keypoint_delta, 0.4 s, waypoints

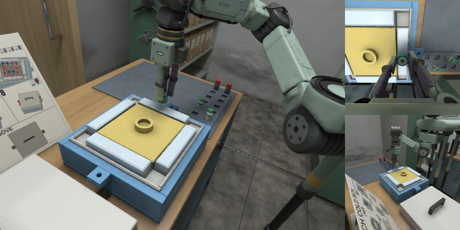R 13 292 511, 0 100 0, 47 0 88, 28. Base. Camera 1260, 8 58 81, 99 -13 0

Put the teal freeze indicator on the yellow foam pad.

R463491416502501505497501494
